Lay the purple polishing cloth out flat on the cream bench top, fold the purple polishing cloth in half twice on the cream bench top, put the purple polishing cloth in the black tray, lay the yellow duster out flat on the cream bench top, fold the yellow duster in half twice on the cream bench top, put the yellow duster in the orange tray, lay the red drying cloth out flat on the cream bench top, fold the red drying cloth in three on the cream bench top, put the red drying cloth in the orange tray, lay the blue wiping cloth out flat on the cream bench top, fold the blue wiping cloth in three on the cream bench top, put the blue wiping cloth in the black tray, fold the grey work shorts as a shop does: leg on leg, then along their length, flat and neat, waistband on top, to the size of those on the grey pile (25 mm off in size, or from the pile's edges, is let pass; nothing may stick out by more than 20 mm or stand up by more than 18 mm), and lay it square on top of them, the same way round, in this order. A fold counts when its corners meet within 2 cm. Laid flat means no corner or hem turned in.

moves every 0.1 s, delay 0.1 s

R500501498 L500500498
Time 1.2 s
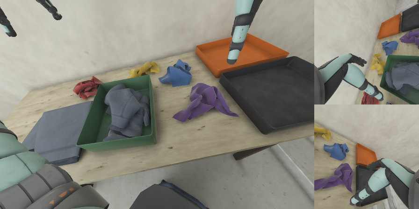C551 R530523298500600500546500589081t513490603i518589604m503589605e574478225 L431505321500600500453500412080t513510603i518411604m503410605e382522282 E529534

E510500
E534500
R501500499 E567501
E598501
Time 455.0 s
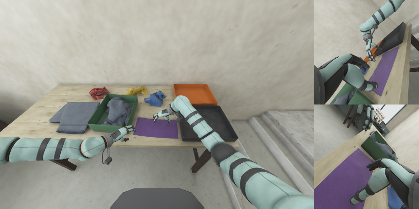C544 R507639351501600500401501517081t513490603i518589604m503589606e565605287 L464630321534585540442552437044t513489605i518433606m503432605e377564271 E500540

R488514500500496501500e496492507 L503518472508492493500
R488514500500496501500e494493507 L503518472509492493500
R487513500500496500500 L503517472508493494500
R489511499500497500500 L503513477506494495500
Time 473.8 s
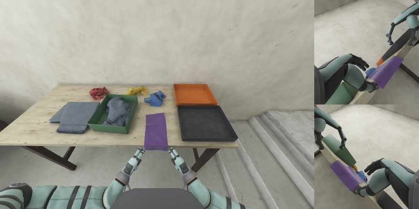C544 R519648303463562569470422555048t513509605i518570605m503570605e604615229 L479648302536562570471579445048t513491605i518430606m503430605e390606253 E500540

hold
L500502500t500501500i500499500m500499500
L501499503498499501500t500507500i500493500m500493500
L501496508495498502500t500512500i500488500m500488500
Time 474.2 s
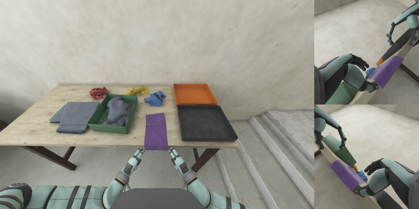C544 R519649303463562569470422555048t513509605i518570605m503570605e604615229 L478648302535562570471578445049t513492605i518430606m503430605e390605253 E500540

L503490514492496504500t500514500i500487500m500487500
L504486519488495505500
L505484521486494505500e503493518
L505484522486494506500i500499500
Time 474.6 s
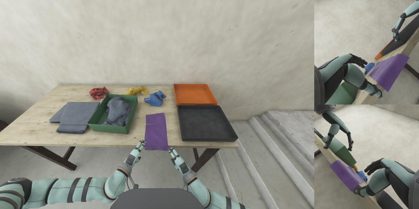C544 R519649303463562569470422555048t513509605i518570605m503570605e604615229 L479643309527574562471567432078t512506605i518415606m503416606e390604256 E500540

L505484523486494506500
L504484522486493506500
L504492522486493505500e514497523
L504503523486492503500
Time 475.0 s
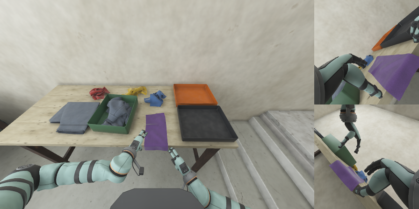C544 R519649303463562569470422555048t513509605i518570605m503570605e604615229 L481636319515587546474548417079t513507604i518415606m503415605e394601266 E500540

L504509525486491502500
L503511526486491502500
L503511525486491503500e521498520
L503511525486491503500
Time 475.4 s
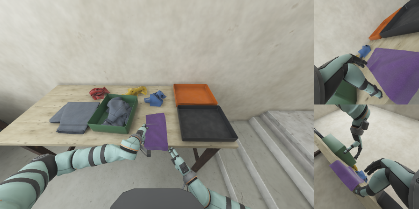C544 R519649303463562569470422555048t513509605i518570605m503570605e604615229 L482640330506596527484528405079t513507604i518415606m503415605e402602274 E500540

L504511525486491502500
L504511524486492502500
L503509520489493502500
L502507515492494501500
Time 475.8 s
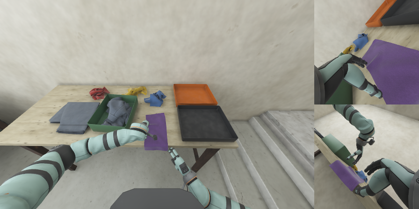C544 R519649303463562569470422555048t513509605i518570605m503570605e604615229 L484644340501600507496507400079t513507604i518415606m503415605e412601283 E500540

L501504508495497500500
L500502503
hold
hold
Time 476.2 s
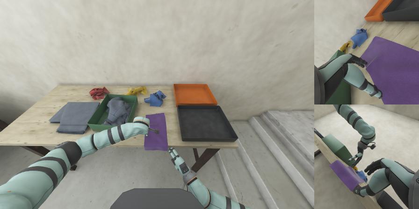C544 R519649303463562569470422555048t513509605i518570605m503570605e604615229 L484645343500600500500500400079t513507604i518415606m503415605e417600286 E500540

L500507499
L500513498501499501500e501501500
L500514498
L500513499
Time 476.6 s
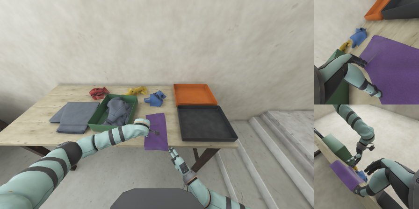C544 R519649303463562569470422555048t513509605i518570605m503570605e604615229 L484648343499600501501501400079t513507604i518415606m503415605e417600286 E500540

L500511499
L500509500
hold
hold
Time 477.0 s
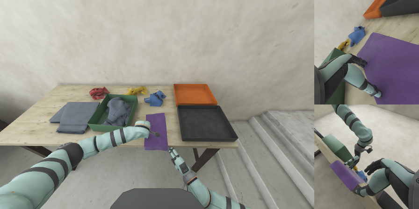C544 R519649303463562569470422555048t513509605i518570605m503570605e604615229 L484652343499600501501501400079t513507604i518415606m503415605e418601285 E500540

hold
L500502499
L500503499
L500504499
L500504499
L499505499
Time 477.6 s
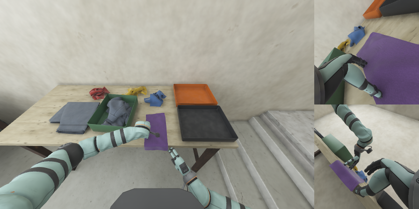C544 R519649303463562569470422555048t513509605i518570605m503570605e604615229 L484653343499600501501501400079t512507604i518415606m503415605e418601285 E500540

Lm501499500
hold
hold
L500504500
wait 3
L499504502
L499504506t501499500
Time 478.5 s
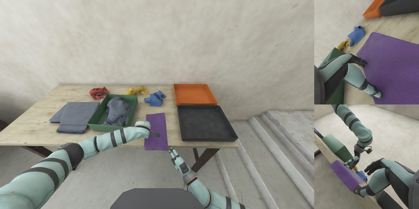C544 R519649303463562569470422555048t513509605i518570605m503570605e604615229 L484653343499600501501501400080t512507604i518415606m504415605e418602285 E500540

L500504508
L500504509
L499503509t500498501
L500503507t500497501m499499500
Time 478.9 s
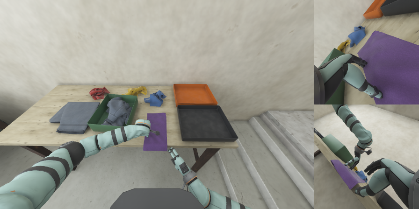C544 R519649303463562569470422555048t513509605i518570605m503570605e604615229 L484653347499600501501501400080t513508604i518415606m504415605e419601286 E500540

L500504504
hold
hold
hold
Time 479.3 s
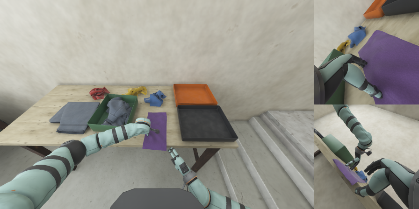C544 R519649303463562569470422555048t513509605i518570605m503570605e604615229 L484653349499600501501501400080t513508604i518415606m503415605e420600287 E500540

L500501500t500495501m500502500
L500497500t500491501i500506500m500508500
L500493500t500488500i500510500m500512500
L499490499t500490499i500510499m500512500
L499490497501500500500t500492499i500509499m500505500
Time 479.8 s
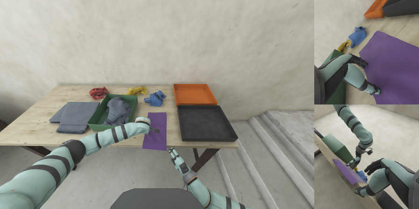C544 R519649303463562569470422555048t513509605i518570605m503570605e604615228 L484651348499600501501501400064t513499605i518421606m503422605e420600287 E500540

L499491493503501499500t500496500i500504500m500504500
L497492484507504498500t500497500m500502500
L496492475511507498500t500492500i500504500m500504500
L495493471513508498500t500499500i500501500m500501500e474504482
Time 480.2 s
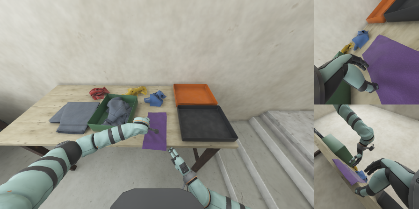C544 R519649303463562569471422555048t513509605i518570605m503570605e604615228 L484646345501600507498507400050t513491604i518429605m503429605e415600285 E500540

L495494471514508498500t500502500
L496495471513508498500i500499500
L496494471513509498500
L495494471513509498500e478500480
